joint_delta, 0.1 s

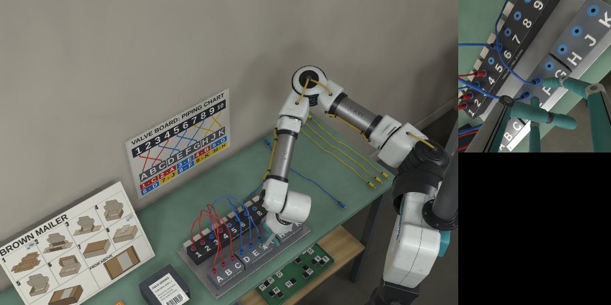R joints 104 25 -120 122 -113 76 127, 435 -89 102, 35 -17 -92, -82 41 -39, 50, tips 0 54 154, 17 10 200, -17 10 200. Torso joints 394. Base. Camera 201 843 1565, 23 -63 -74, -94 -33 -2

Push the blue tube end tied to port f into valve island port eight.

R560547520555552500438499t500500500i500500500m500500500 T504 B500500500
